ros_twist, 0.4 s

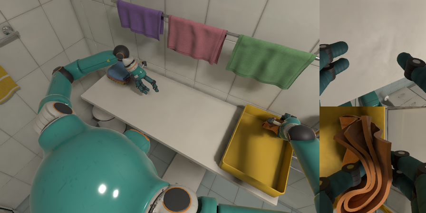R 623 -426 979, 71 6 -70, 70 4 71, 7, tips 0 -11 144, 12 13 146, -12 13 146. L 462 176 976, 14 -54 -83, 5 -83 55, 60, tips 0 39 146, 12 -38 147, -12 -38 147. Base. Camera -21 -249 1667, 48 37 -79, 58 -81 -2

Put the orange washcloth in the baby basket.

right_twist: {linear: {x: -0.010, y: -0.003, z: -0.060}, angular: {x: 0.00, y: 0.00, z: 0.00}}
right_gripper: {position: 0.000}
right_thumb: {thumb_x: 0.000, thumb_y: 0.000, thumb_z: 0.000}
right_index: {index_x: 0.000, index_y: 0.000, index_z: 0.000}
right_middle: {middle_x: 0.000, middle_y: 0.000, middle_z: 0.000}
left_twist: {linear: {x: 0.000, y: 0.000, z: 0.000}, angular: {x: 0.00, y: 0.00, z: 0.00}}
left_gripper: {position: 0.060}
left_thumb: {thumb_x: 0.000, thumb_y: 0.000, thumb_z: 0.000}
left_index: {index_x: 0.000, index_y: 0.000, index_z: 0.000}
left_middle: {middle_x: 0.000, middle_y: 0.000, middle_z: 0.000}
cmd_vel: {linear: {x: 0.000, y: 0.000}, angular: {z: 0.000}}
